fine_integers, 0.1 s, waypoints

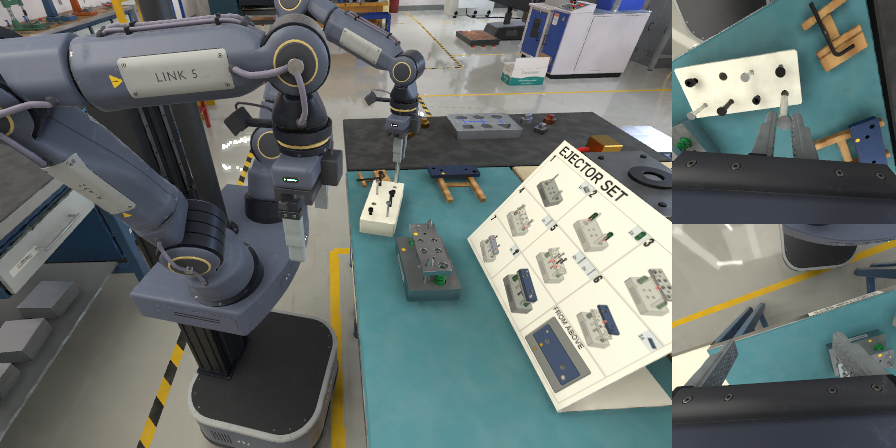R 302 -242 281, 0 0 -100, 0 100 0, 110. L 396 257 146, 0 0 -100, 27 96 0, 17. Base. Camera 433 -616 589, -19 76 -62, 97 22 -2
30229,-24183,28063,-1,-31392,10,11000,39645,25653,14583,4357,31094,3,1663,0,0,0

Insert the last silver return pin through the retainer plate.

30216,-24250,28049,-1,-31405,6,11000,40015,24359,17502,4308,31091,-12,46,-1,-1,-1
